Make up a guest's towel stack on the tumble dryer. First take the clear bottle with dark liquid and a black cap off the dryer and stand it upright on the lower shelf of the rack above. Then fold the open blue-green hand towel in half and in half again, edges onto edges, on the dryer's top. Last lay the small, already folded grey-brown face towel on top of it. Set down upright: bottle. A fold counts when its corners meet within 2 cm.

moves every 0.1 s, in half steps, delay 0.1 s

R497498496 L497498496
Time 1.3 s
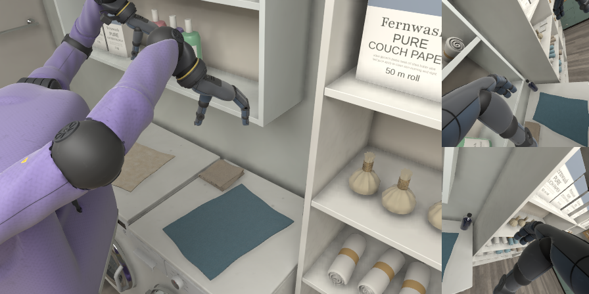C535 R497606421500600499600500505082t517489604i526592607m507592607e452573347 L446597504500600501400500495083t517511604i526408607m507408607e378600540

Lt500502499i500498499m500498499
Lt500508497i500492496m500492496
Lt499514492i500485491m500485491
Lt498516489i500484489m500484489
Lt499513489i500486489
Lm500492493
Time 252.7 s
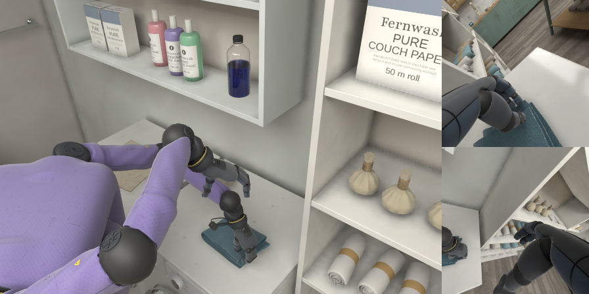C535 R497658421500600499600500505082t517489604i526592607m507592607e456623346 L506758454487598512430482569014t517474606i526444606m507444606e439689506

L498518498
L498516498
L498510498
hold
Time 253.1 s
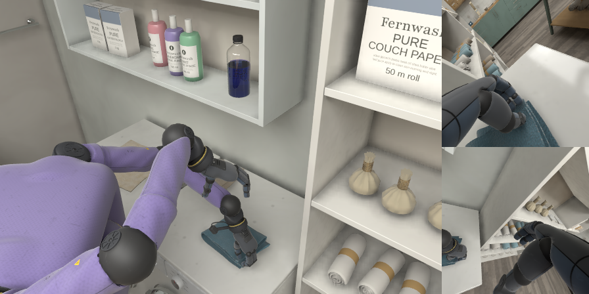C535 R497658421500600499600500505082t517489604i526592607m507592607e456623346 L506762454487598512430482569014t517475606i526445606m507445606e439691505

hold
Lt501493500
Lt503483496
hold
hold
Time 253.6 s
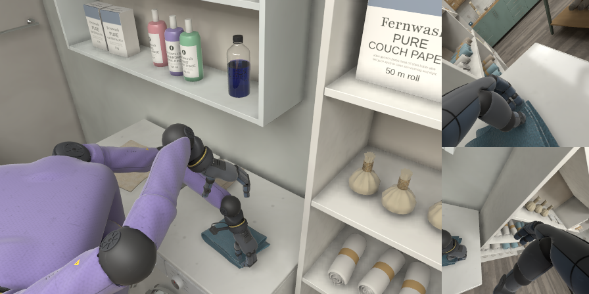C535 R497658421500600499600500505082t517489604i526592607m507592607e456623346 L506762454487598512430482569011t517472606i526445606m507445606e439692505

hold
Lt501493498
hold
hold
hold
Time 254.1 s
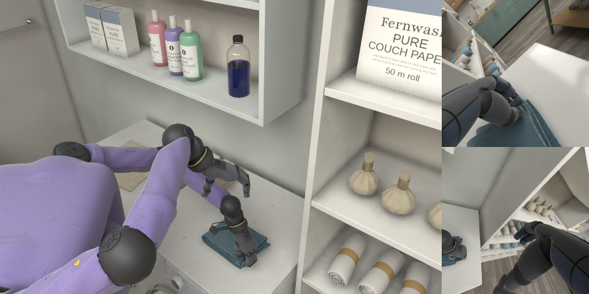C535 R497658421500600499600500505082t517489604i526592607m507592607e456623346 L506762454487598512430482569003t519463604i526444606m507444606e439692505

L495484497
L496466499e504480510
L497454505498496500500
L496448513498494498500
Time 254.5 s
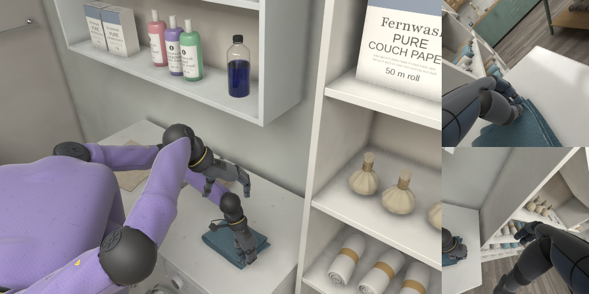C535 R497659421500600499600500505082t517489604i526592607m507592607e456623346 L506758454487598512429483569000t519459603i526444606m507444606e439690506

L493450532497488494500
L490454552494480491500
L488458563493476491500
L487464561493476491500
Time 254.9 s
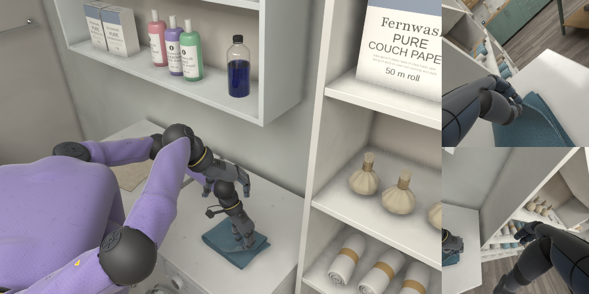C535 R497658421500600499600500505082t517489604i526592607m507592607e456623346 L505748463491599507421489560000t519459603i526444606m507444606e434685515

L492476536495486495500
hold
hold
hold
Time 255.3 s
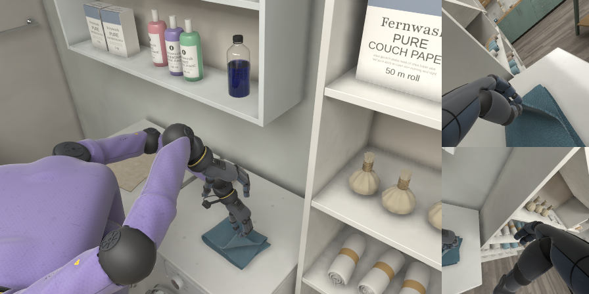C535 R497658421500600499600500505082t517489604i526592607m507592607e456623346 L504744469494600503416493553000t519459603i526444606m507444606e427683521

hold
L501506482500504498500
L506518463497510496500
L507524456497514496500
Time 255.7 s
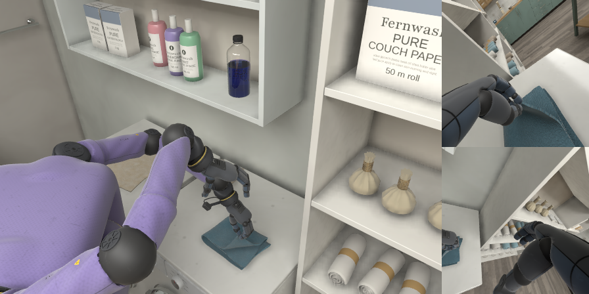C535 R496658421500600499600500505082t517489604i526592607m507592607e456623346 L504746467494600503417494555000t519459603i526444606m507444606e428683520

L506522459497514496500
L502524463497512496500
L501526469497510496500e515512479
L500526474499508496500
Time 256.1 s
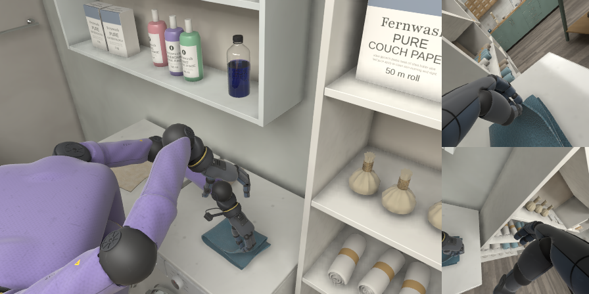C535 R497658421500600499600500505082t517489604i526592607m507592607e456623346 L506752458497600501423497564000t519459603i526444606m507444606e432688515

L500524474499508496500
L498528474497508496500
L498526476498508498500
L498514486
